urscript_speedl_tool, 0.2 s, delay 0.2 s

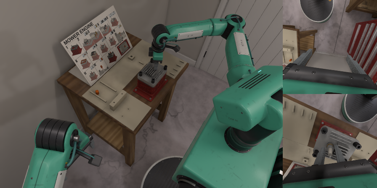R 112 807 729, 0 100 0, -3 0 -100, 30. L -173 642 170, 0 100 0, -58 0 -82, 110. Base. Camera 971, 4 83 55, 100 -4 0

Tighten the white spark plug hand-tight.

speedl(in_tool([0.000, 0.000, -0.002, 0.00, 0.00, 2.17]), a=5) # right
rq_move(254) # right
speedl(in_tool([0.000, 0.000, 0.000, 0.00, 0.00, 0.00]), a=5) # left
rq_move(0) # left
set_base([0.000, 0.000, 0.00])
